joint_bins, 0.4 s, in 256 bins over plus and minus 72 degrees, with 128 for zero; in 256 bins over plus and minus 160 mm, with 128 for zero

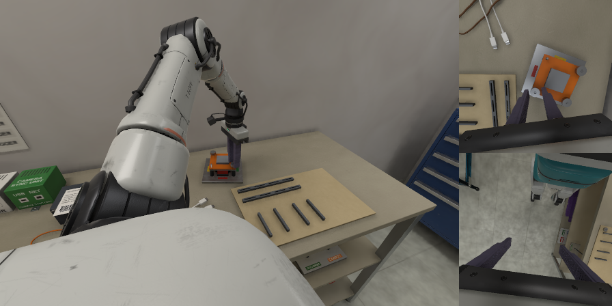R joints 125 30 -89 101 -56 102 -106, 371 -104 1205, 0 0 -100, 0 100 0, 128. L joints -37 127 -31 69 -17 52 140, 338 682 934, 1 0 -100, -13 99 0, 33. Torso joints 404. Base. Head 70 33. Camera 101 84 1394, 29 79 -54, 94 -34 0

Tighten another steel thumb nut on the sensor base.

128 128 128 128 128 128 128 255 128 128 128 128 129 128 130 1 128 128 128 128 128 128
